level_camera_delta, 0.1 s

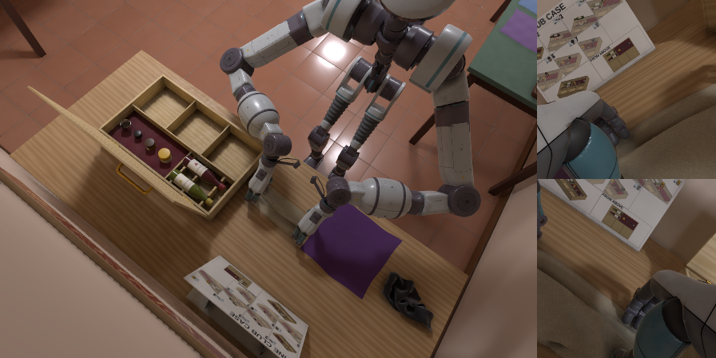R 71 1356 530, 0 100 1, -61 1 -80, 41, tips 21 30 152, 29 90 154, 6 92 154. L 252 1356 376, 0 100 0, 60 1 80, 68, tips 21 -14 153, 30 -102 155, 6 -103 155. Base. Camera 2197, 7 91 40, 100 -8 0

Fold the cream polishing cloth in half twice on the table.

R500503501501500499502t500498501i500501501m500500501 L500502500501500500501t500502500i500499500m500500500 B500500500
